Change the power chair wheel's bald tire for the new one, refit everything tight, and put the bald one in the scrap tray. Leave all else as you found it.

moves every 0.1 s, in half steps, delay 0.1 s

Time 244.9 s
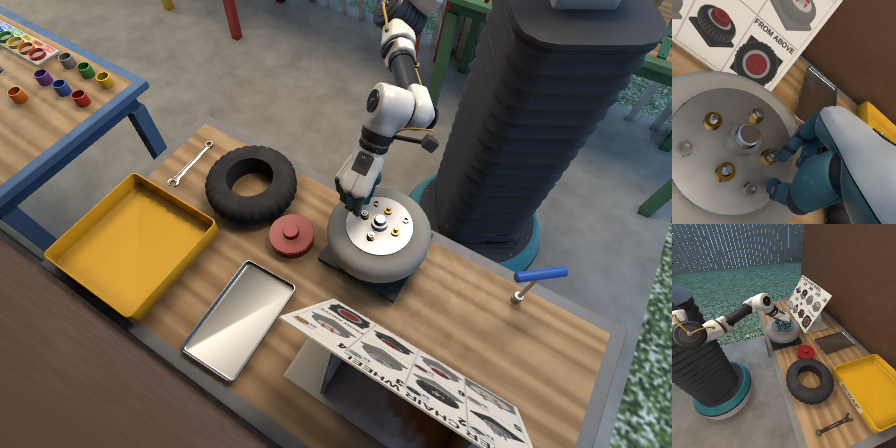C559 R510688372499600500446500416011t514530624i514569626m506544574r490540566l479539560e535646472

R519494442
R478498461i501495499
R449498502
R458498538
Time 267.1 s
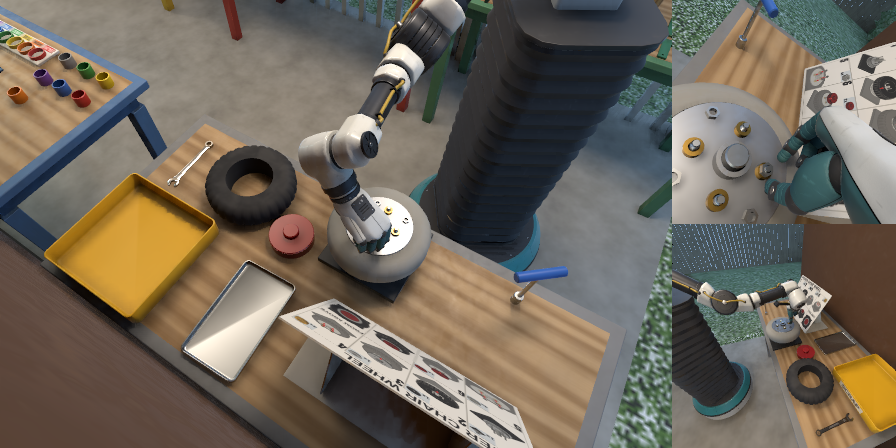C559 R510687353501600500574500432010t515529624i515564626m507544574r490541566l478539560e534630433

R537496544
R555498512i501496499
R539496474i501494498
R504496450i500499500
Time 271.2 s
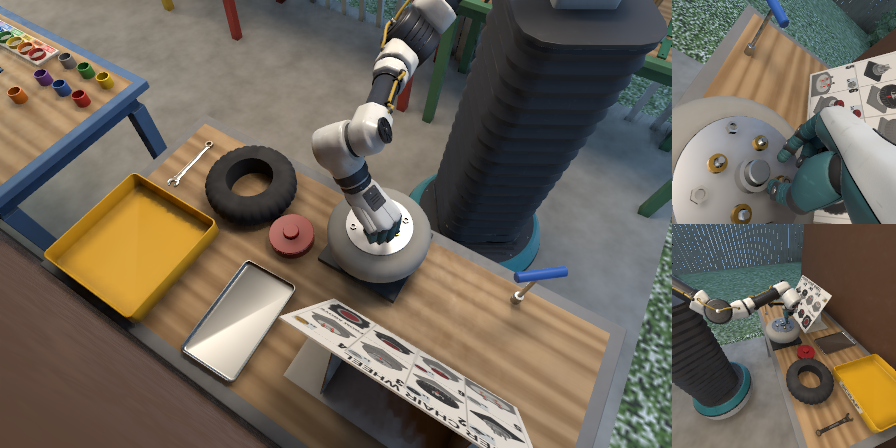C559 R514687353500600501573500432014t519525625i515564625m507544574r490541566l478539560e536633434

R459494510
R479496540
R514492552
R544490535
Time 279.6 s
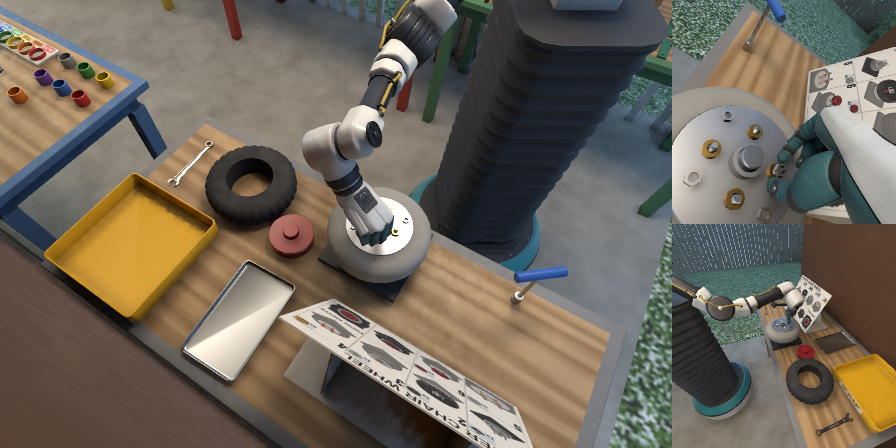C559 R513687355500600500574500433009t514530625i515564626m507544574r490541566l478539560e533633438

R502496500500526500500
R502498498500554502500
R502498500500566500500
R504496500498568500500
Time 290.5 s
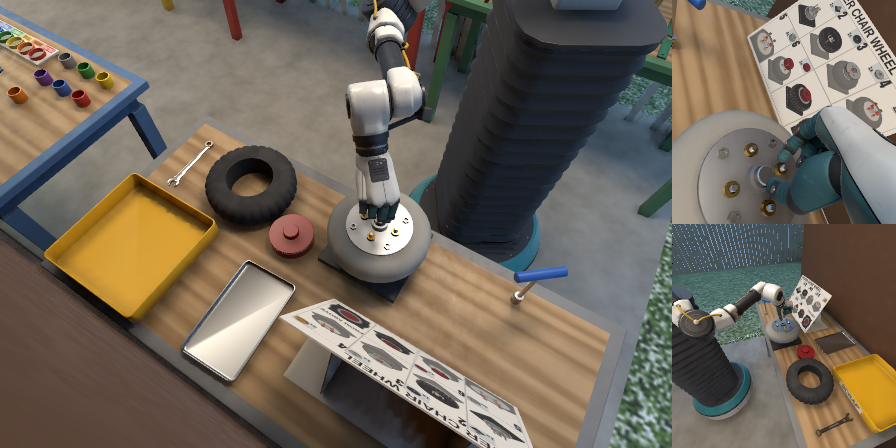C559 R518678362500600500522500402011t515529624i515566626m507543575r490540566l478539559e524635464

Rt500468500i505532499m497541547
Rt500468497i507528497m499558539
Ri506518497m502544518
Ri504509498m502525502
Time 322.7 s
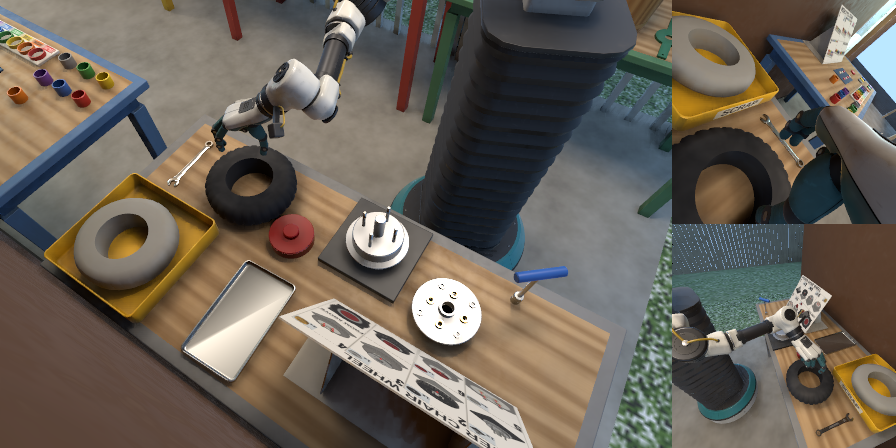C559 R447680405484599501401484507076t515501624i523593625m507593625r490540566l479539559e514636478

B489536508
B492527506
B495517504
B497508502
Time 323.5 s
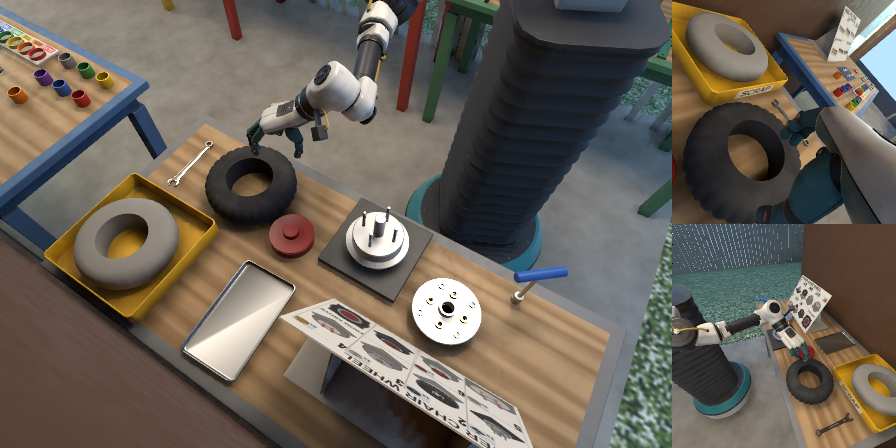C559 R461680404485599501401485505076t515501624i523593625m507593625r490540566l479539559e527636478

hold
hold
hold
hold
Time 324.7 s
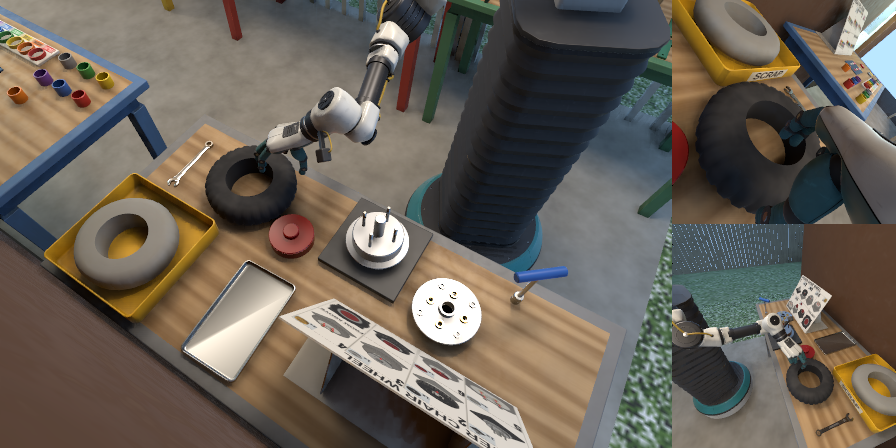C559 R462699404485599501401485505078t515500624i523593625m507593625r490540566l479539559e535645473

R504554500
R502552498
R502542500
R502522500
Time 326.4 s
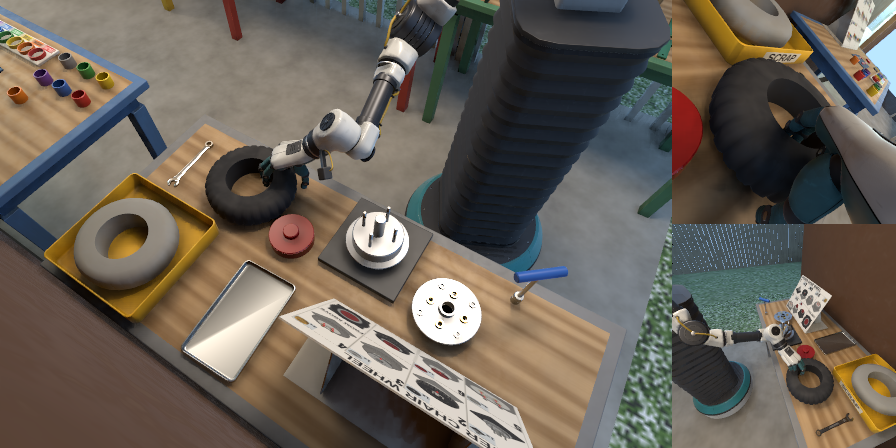C559 R462710404484599501401484505069t515505624i523589625m506589625r490540566l479539559e540648468

Rt500506500i500494500m500495500
Rt500506500i500494500m500495500
Ri500494500m500495500
Rt500505500i500495500m500495500
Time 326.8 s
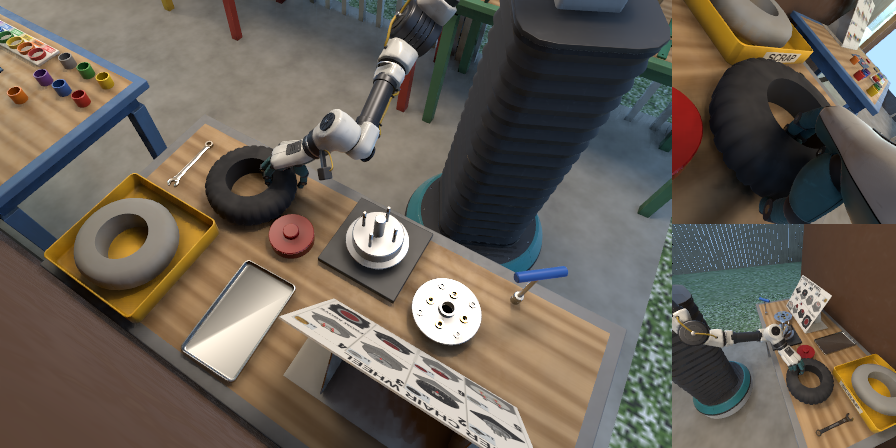C559 R462710404484599501401484505055t515511624i523581625m506583625r490540566l479539559e540648468

Rt500505500i500495500m500495500
Ri500495500m500495500
Rt500499500i501500500m500499500
Rt501512499i500495500m500494499r500501499l500500499
Rt502526495i499488498m499488496r500500497l500500497
Rt503536491i498482497m499482495
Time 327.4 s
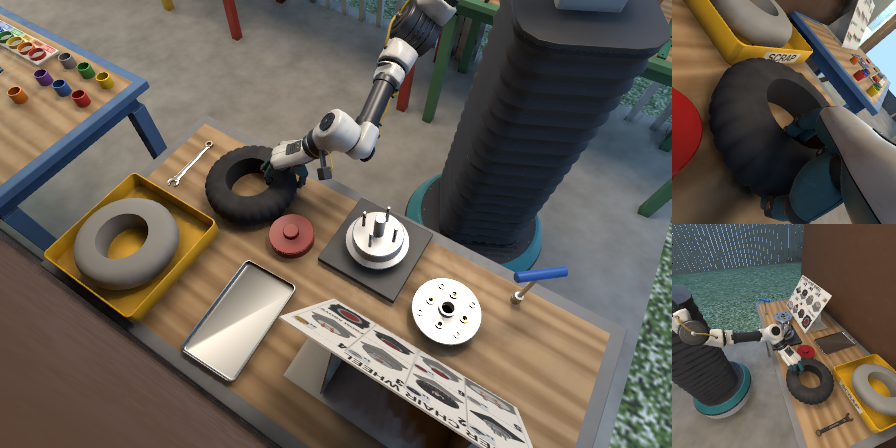C559 R462710404484599501401484505049t515515624i524579625m506580625r490540565l479539558e540648468

Rr500500497
Rt504535490i498481496m500481495r500500497l501501498
Rr500500497l501501498
Rr500500497l501501498
Rr500500497l500500498
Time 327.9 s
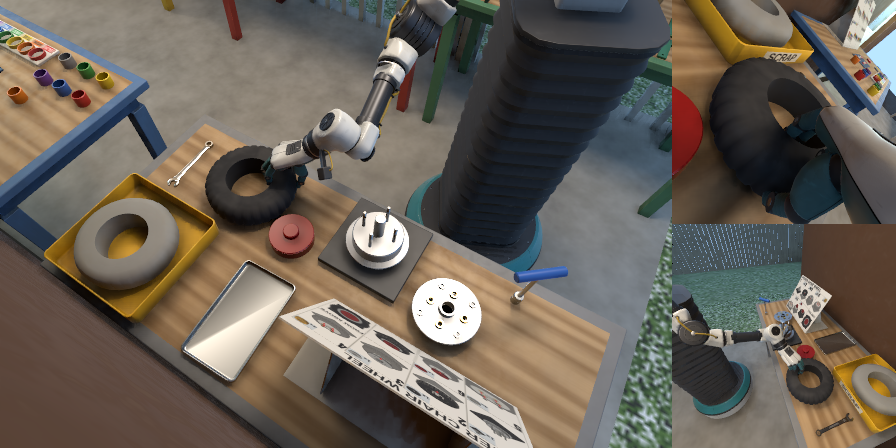C559 R462710404485599501401485505047t515517624i523578625m507579625r491540560l479540554e540648468

hold
R502490500r500501497l500500498
R502480500
R500466498500500504500
R502454496501498508500r499501499l500501499
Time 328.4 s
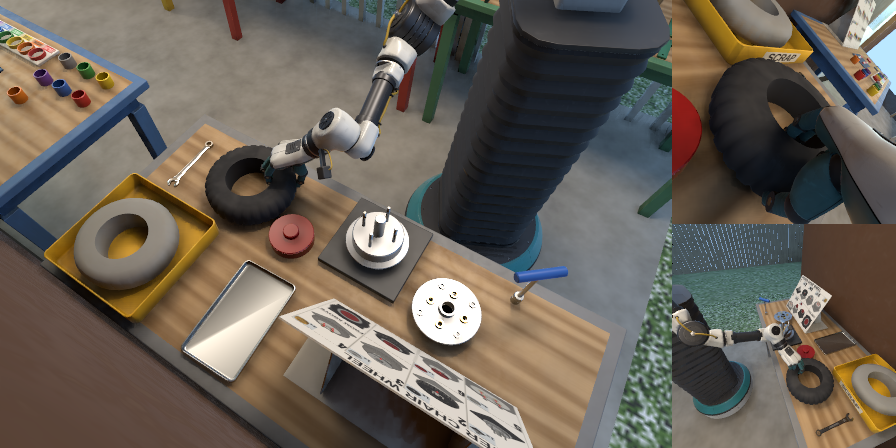C559 R462708404485599501401485505047t515516624i523578625m507580626r491541557l479540552e540648469

R502448498501500512500
R500444500500500516500
R502430502500500514500i499480496m499480493r500502499
R504420502
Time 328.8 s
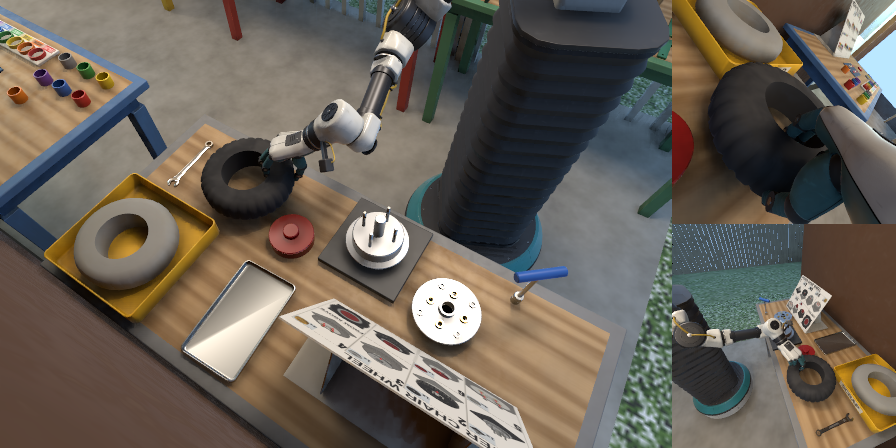C559 R462699404480598501402480504047t515517624i523579625m507580626r490542556l478541551e537646473

R502414502
R504414502
R506414501
R504414498
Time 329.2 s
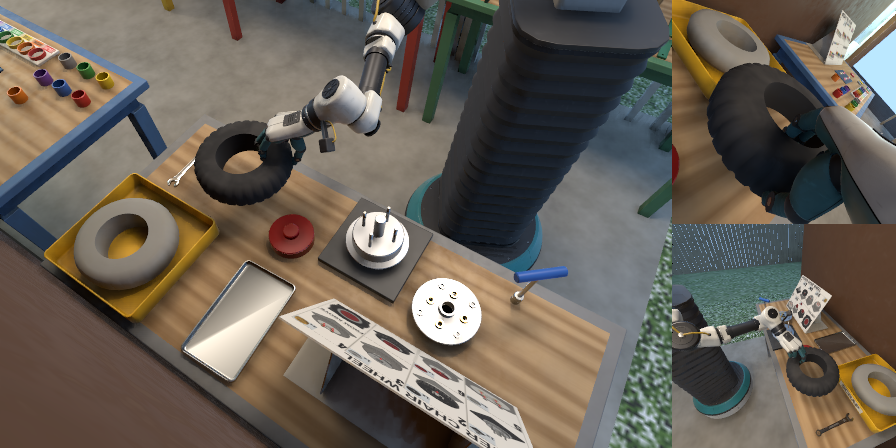C559 R462683404480598501402480504047t515516624i524579626m507580626r490543556l478541551e529639478

R502416500
R502414500
R504428500
R504460500
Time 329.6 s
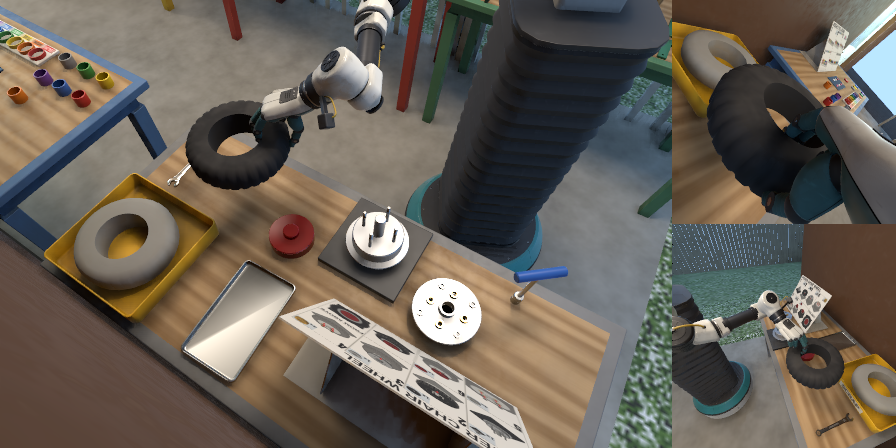C559 R462668404479598501402479504047t515516624i524578626m507580626r490543556l478541551e522629480

hold
hold
R502490502499500508500
R504488502501500510500
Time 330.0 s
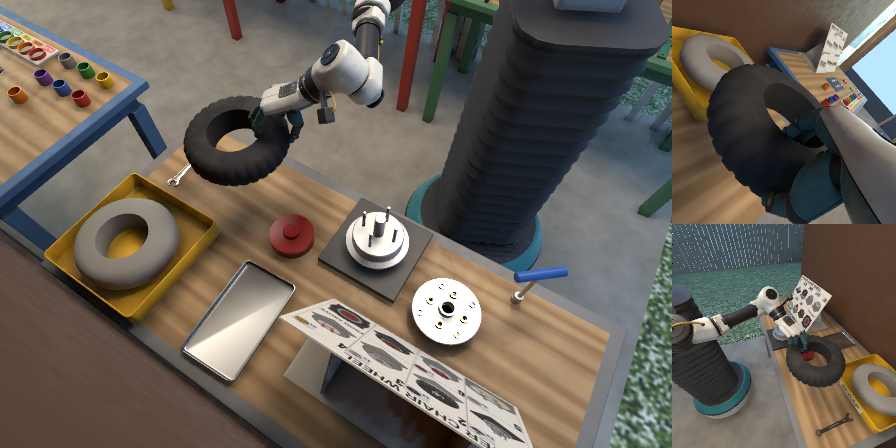C559 R462667404479598501402479504048t515516624i524578626m507580626r490543556l478541551e521629480

R504488502501500510500
hold
R504490502499500508500
hold
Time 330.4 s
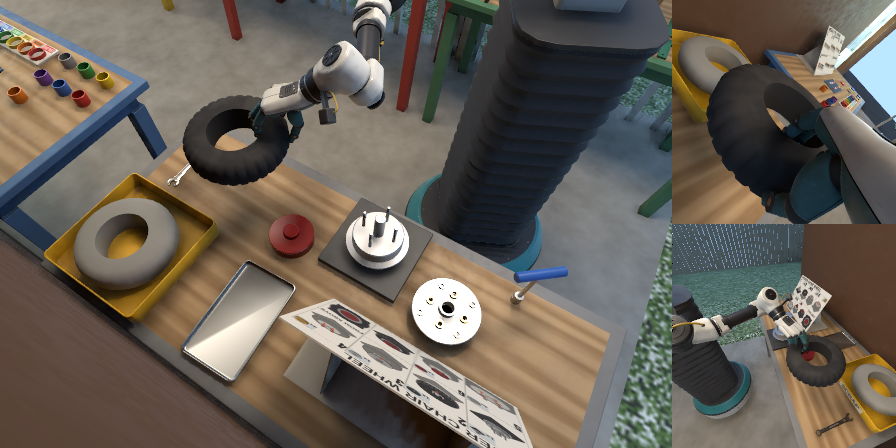C559 R462667404478597501403478504048t515516624i524578626m507580626r490543556l478541551e522630480

hold
hold
hold
R504486500
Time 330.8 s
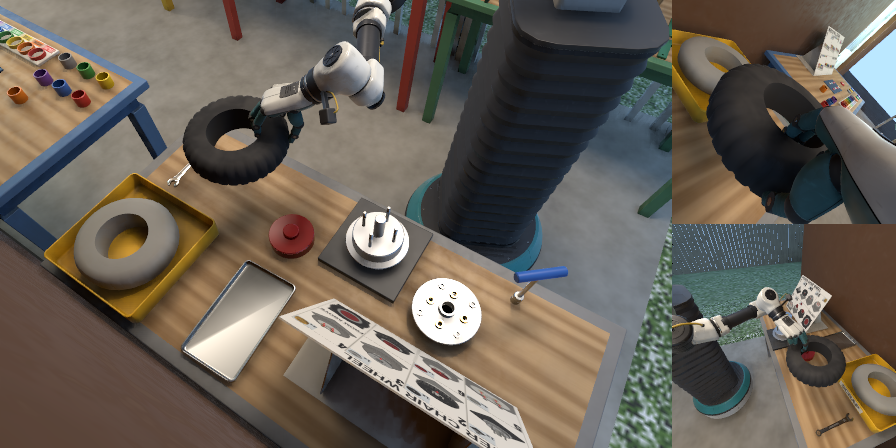C559 R462667404478597501403477504048t515516624i524578626m507580626r490543556l478541551e522630480

hold
R504486502
hold
hold
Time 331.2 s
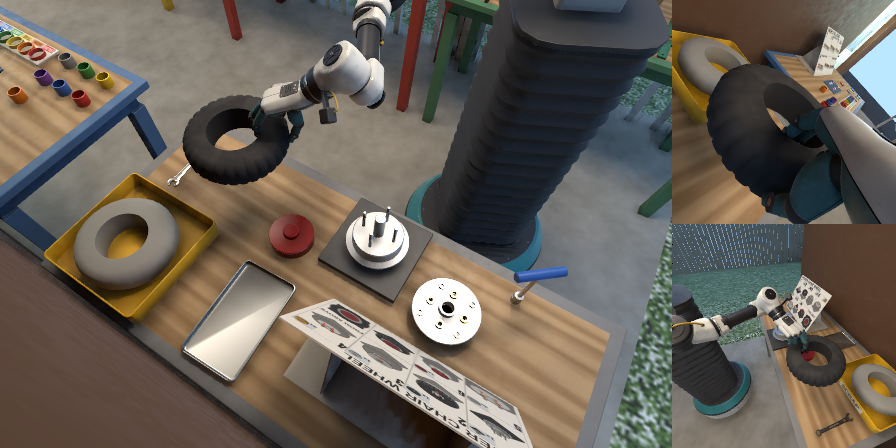C559 R462667404477597501403477504048t515516624i524578626m507580626r490543556l478541551e522629480

R538488486499496508500
R574486470499492508500
R593486460499490508500
R595488458499490508500
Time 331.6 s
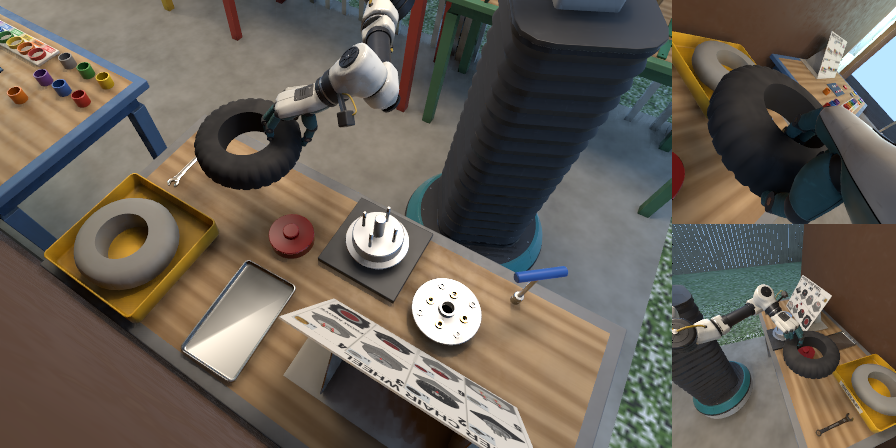C559 R474666398477597500403477500048t515516624i524579626m507580626r490543556l478541551e529638477

R597490456501490508500
R595490458501492508500
R595492458499492506500
R591494462497490506500
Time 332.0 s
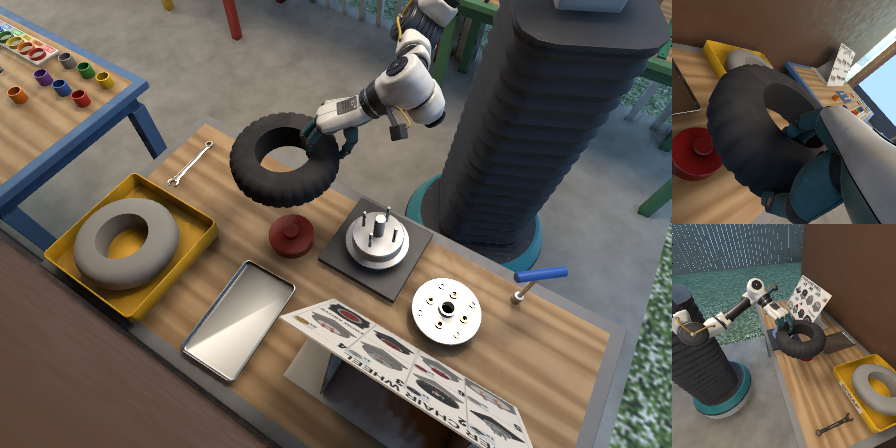C559 R497667388477597498403476493048t515516624i524578626m507580626r490543556l478541551e547652466

R587492461497490508500
R585488459499492508500
R587486459499492508500
R591488460499490508500
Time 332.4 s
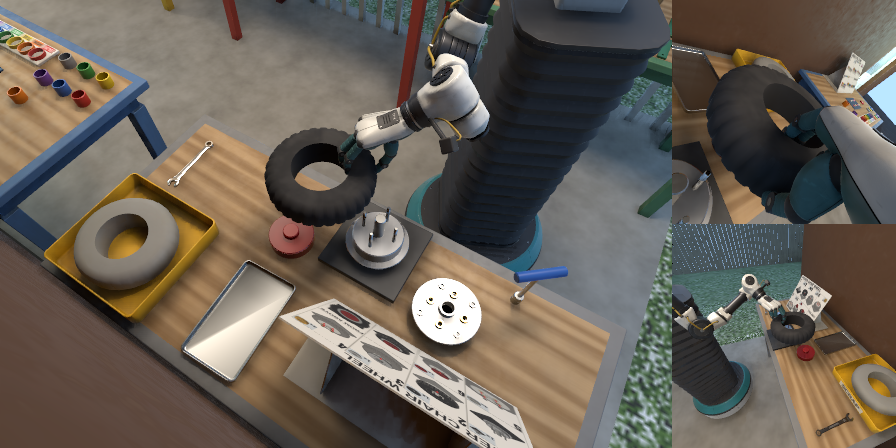C559 R516667379476597497404475486048t515516624i524578626m507580626r490543556l478541551e567659456

R595488458497490508500
R597488456497492508500
R589496460497492508500
R574504464497492508500
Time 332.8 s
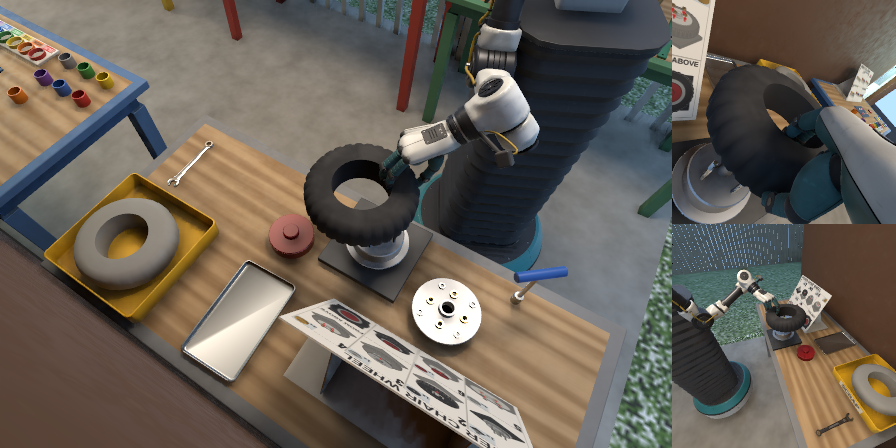C559 R533667370475597495405475480048t515516624i524578626m507580626r490543556l478541551e589660448

R544502481
R517494496
hold
R500490504499500506500t506536490
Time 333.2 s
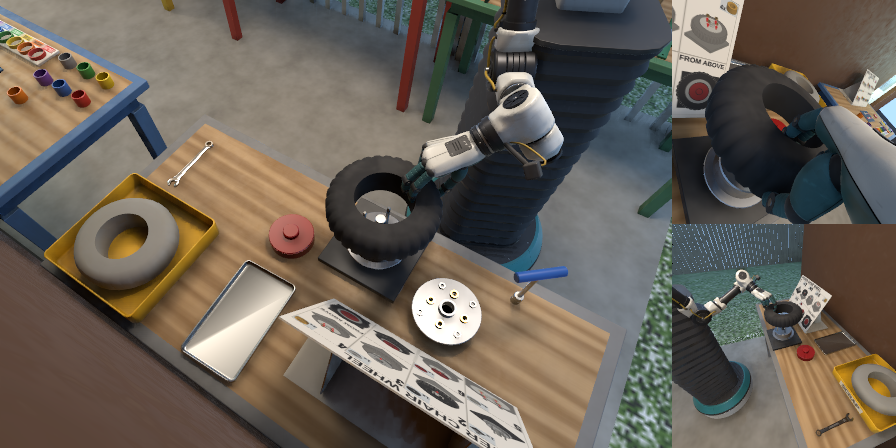C559 R539669367475597494406474479048t514516624i524578626m507579626r490543556l478541551e594660447

hold
R504488502497500506500
hold
hold
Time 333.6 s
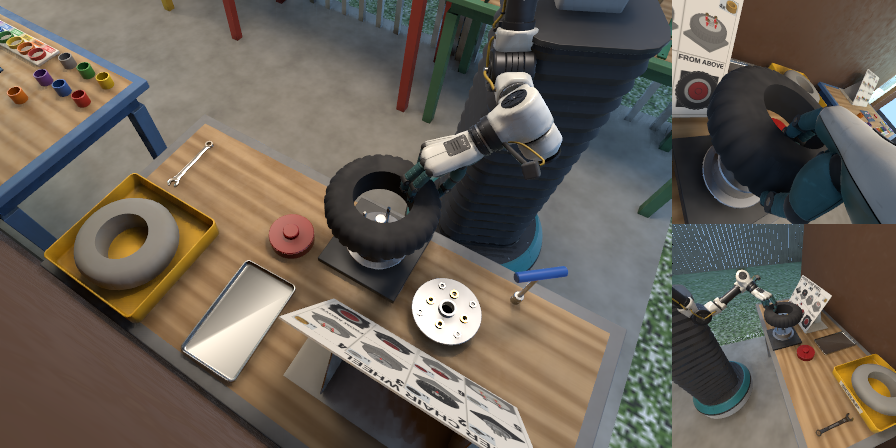C559 R539669367475597494406474479048t517515624i524578626m507579626r490543556l478541551e594660447

hold
R502490502
R502492502
R502492502
R502492502t502536490
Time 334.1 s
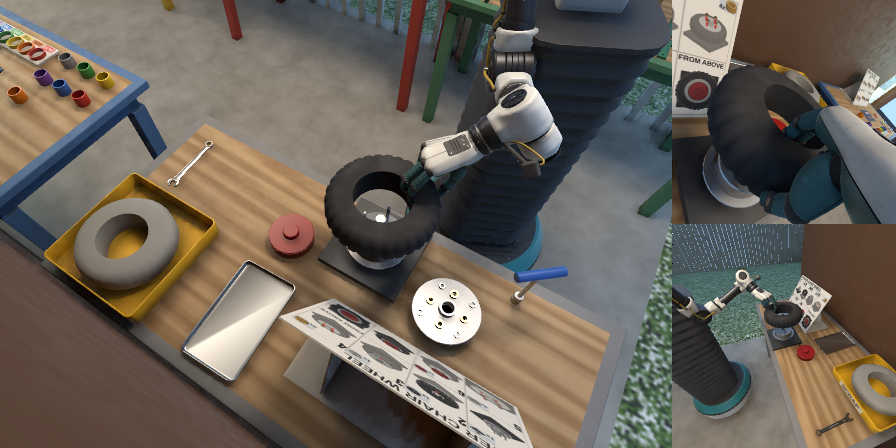C559 R539669367475597494406475479048t517515624i524578626m507579626r490543556l478541551e594660447

hold
hold
hold
R506518505497500508500
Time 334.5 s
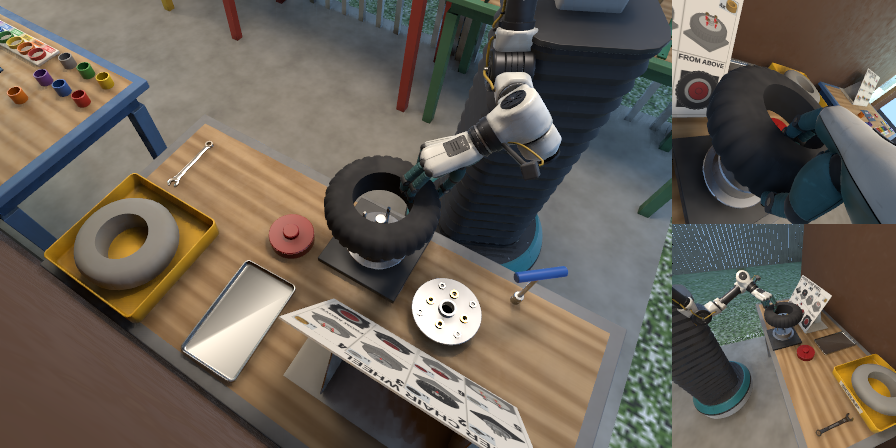C559 R538669367475597494406475479048t515516624i524578626m507579626r490543556l478541551e594660447

R507546507
R509558509497500508500
R506550505
R506548505
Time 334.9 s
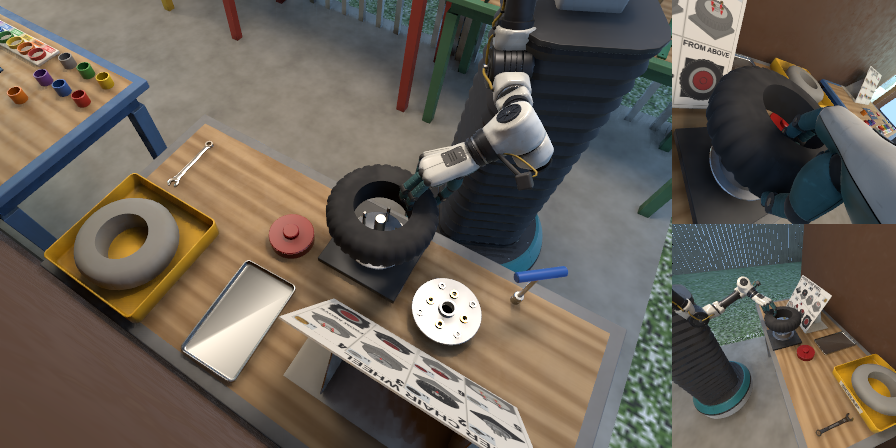C559 R539680368474596493406473479048t515516624i524578626m507579626r490543556l478541551e595661452

R504546502
R502546502
R502542504
R502526504
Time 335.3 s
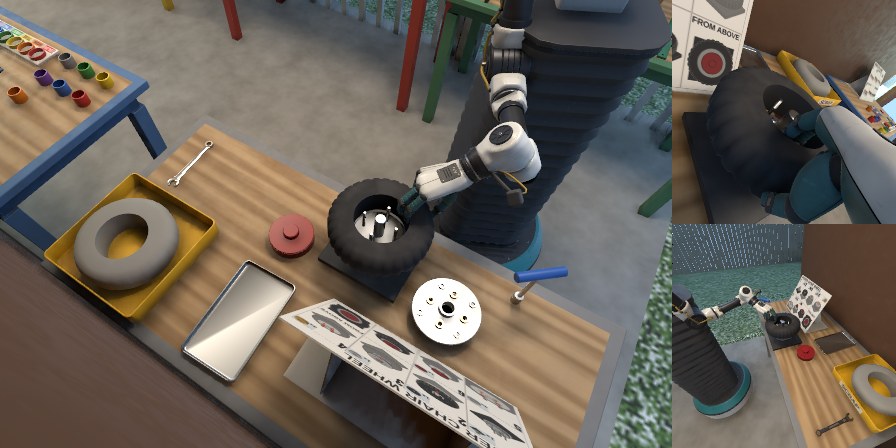C559 R539693368474596493406473479048t515516624i524578626m507579626r490543556l478541551e594662455

R502510502
R502502500
R502502502
R502502502
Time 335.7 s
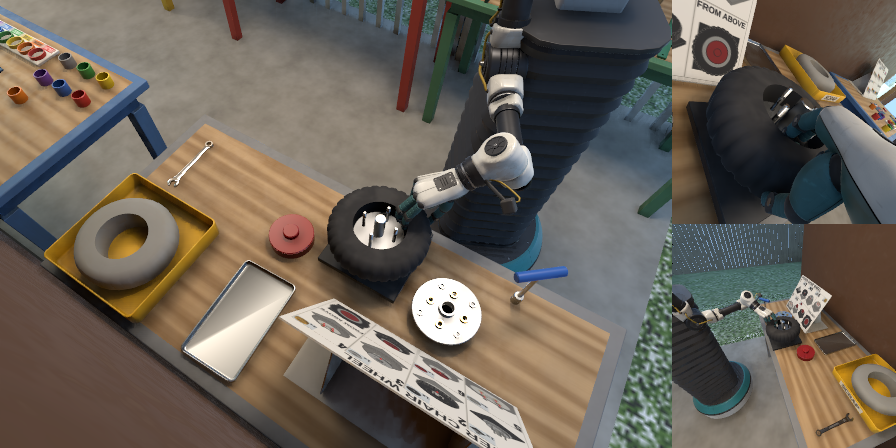C559 R539698368474596493406473479048t515515624i524578626m507579626r490543556l478541551e594662455

R502502502
R504500500
hold
R502500502
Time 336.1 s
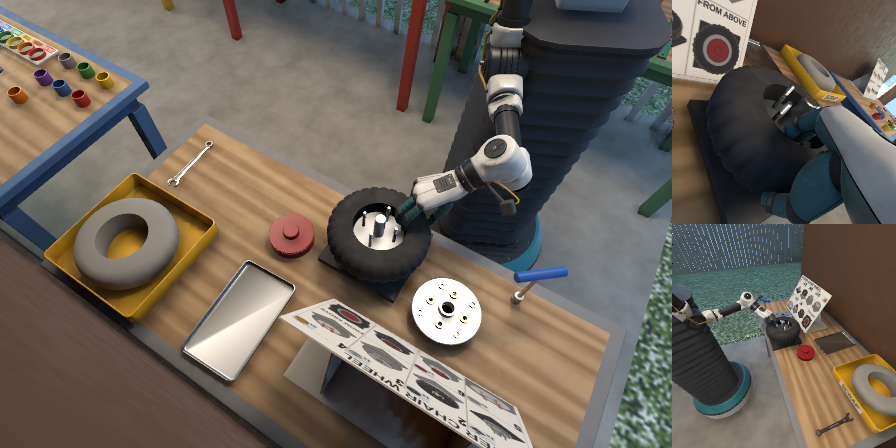C559 R539698368473596492406472479048t515516624i524578626m507579626r490543556l478541551e593662455

hold
R502506500500500498500t503528494i499486497m499485495
Rt501510499i500495500m500495499
Rt500499500i500501500m500501500
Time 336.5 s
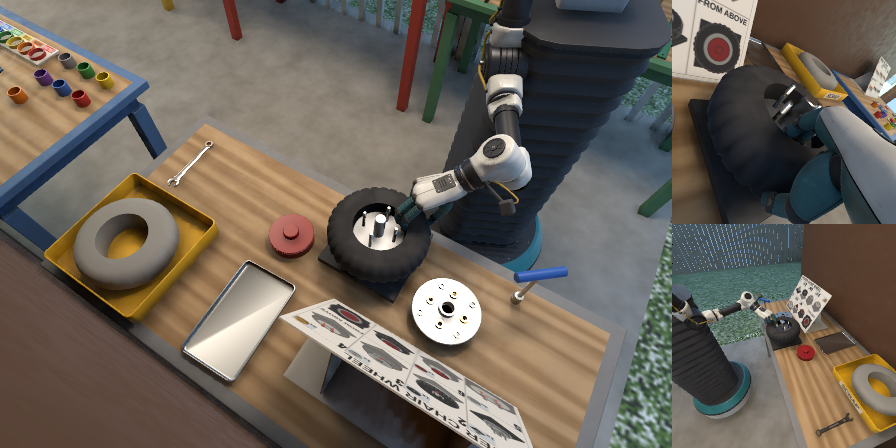C559 R539698368476597492406474479049t515516624i524580626m507581626r490543556l478541551e593662455

Rt500496500i500502500m500502500
Rt500495500i500504500m500504500
Rt501483500i500515500m500515499r500498504l500499502
R502498502t500486500i500515499m500513499r500499503l500498505
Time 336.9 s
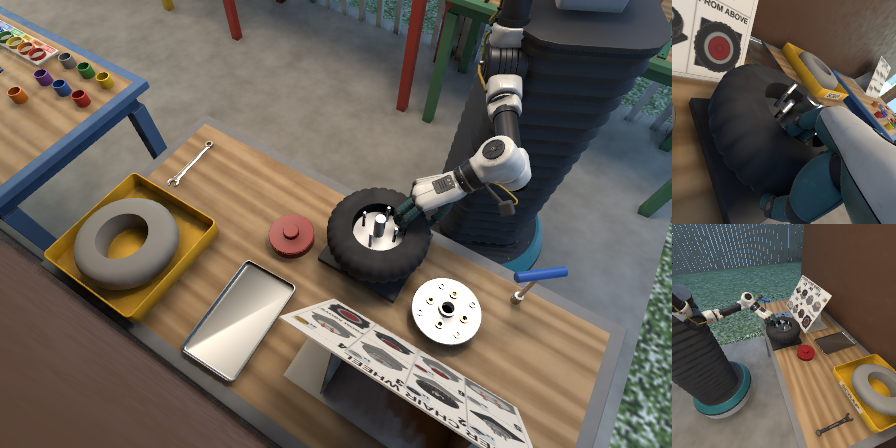C559 R539699368475596492406474479070t515505624i524590626m507590626r490542558l478541552e593662455

Rt500491500i500508499m499507499r500498507l500499504
Rt500499500i500500499r500500504
Rt500502500m500498500r500500504l500500502
Rr500500502
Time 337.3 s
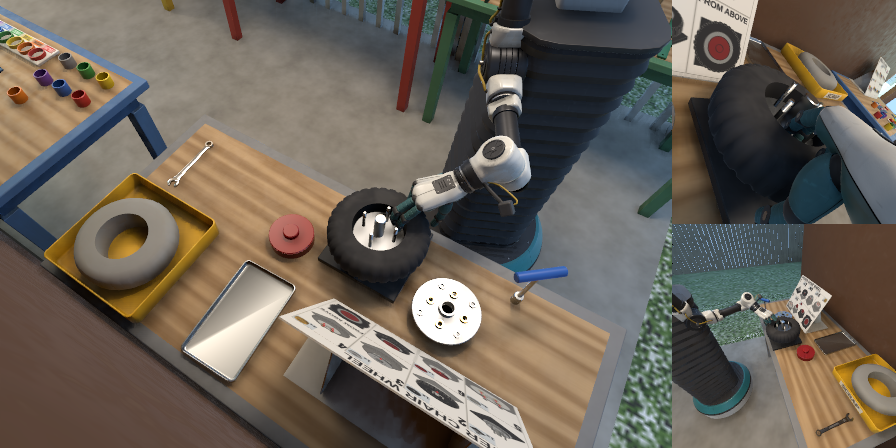C559 R539699368474596492406473479076t515501624i524593625m507593625r490541564l478540557e593662455

Rm500499500r500500502
Rr500500502l500500502
Rr500500502
Rr500499501
Rr500499501l501500501
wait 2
R504498498l500499501
hold
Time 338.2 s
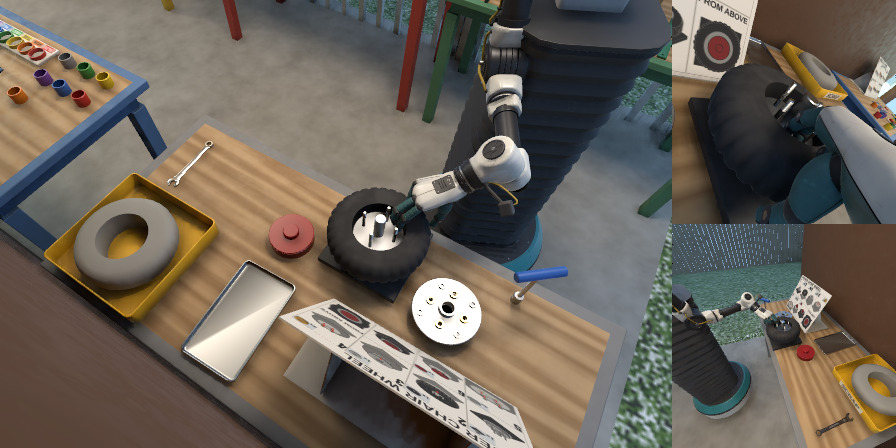C559 R539699368474596492406473479076t515501624i524593625m506593625r490540566l479539559e593662455

hold
hold
R502474502
R502448504
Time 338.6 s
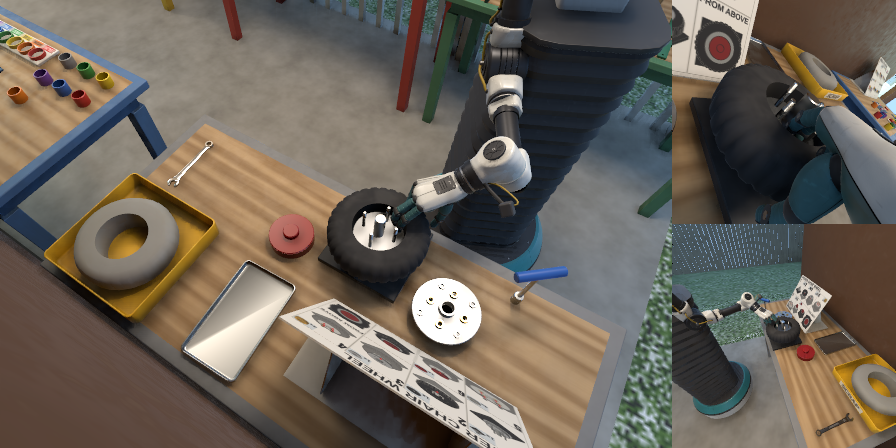C559 R539698368474596492406473479076t515501624i524593625m506593625r490540566l478539560e593662455

R502422502
R500408502500498500500
R492412499504482500500
R484428496506466499500
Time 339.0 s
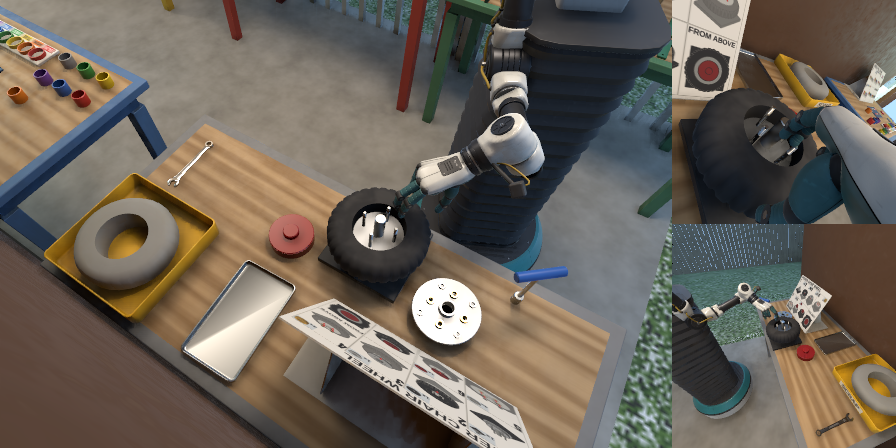C559 R539680368475596492407474473076t515501624i524593625m506593625r490540566l478539560e593662453

R476456495509452495500
R474476495511442493500
R473486493511438495500
R473490493509438495500
